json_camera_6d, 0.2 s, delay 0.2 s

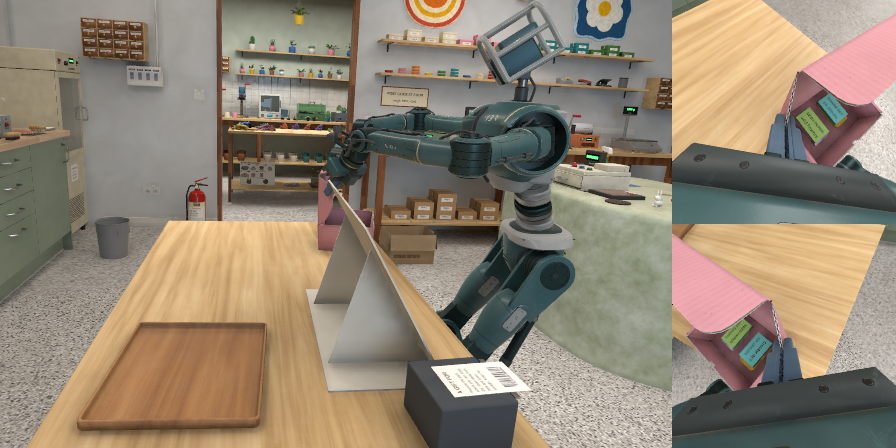R -6 -166 1704, -49 82 -29, -72 -20 66, 2. L -18 -94 1421, -45 58 68, 77 -13 62, 2. Base. Camera 1244, 5 -97 -24
{"right": {"position": [-0.006, -0.166, 1.704], "rotation": [-0.491, -0.531, -0.690, -0.722, -0.196, 0.664], "gripper": 0.002}, "left": {"position": [-0.018, -0.094, 1.421], "rotation": [-0.449, -0.803, 0.392, 0.774, -0.130, 0.620], "gripper": 0.002}, "base": [0.000, 0.000, 0.000]}

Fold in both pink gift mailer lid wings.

{"right": {"position": [0.014, -0.157, 1.687], "rotation": [-0.651, -0.618, -0.440, -0.366, -0.253, 0.896], "gripper": 0.000}, "left": {"position": [0.001, -0.094, 1.437], "rotation": [-0.627, -0.765, 0.147, 0.441, -0.193, 0.877], "gripper": 0.000}, "base": [0.000, 0.000, 0.000]}
